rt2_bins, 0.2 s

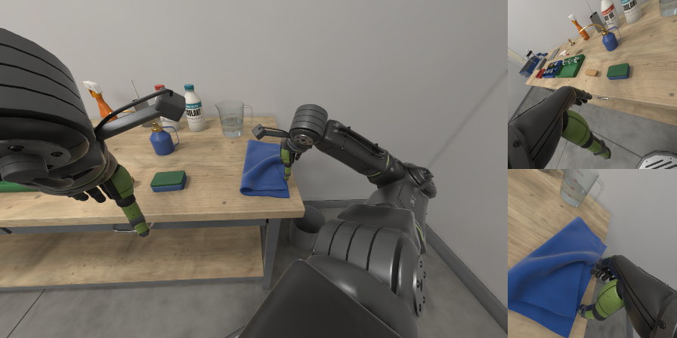R 296 -449 51, -1 0 -100, 64 -76 -1, 65, tips 15 6 124, 21 87 125, 4 87 125, -13 87 121, -27 89 109. L 356 -55 166, 0 0 -100, -100 0 0, 96, tips 15 12 123, 21 -106 124, 4 -106 125, -13 -107 122, -28 -104 102. Head -47 39. Camera 79 -66 395, 53 -57 -63, -73 -68 0

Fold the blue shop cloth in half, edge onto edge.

0 129 129 127 128 128 128 82 128 128 128 128 128 128 128 128 128 128 128 128 128 128 128 128 128 128 128 128 128 0 128 128 128 128 128 128 128 128 128 128 128 128 128 128 128 128 128
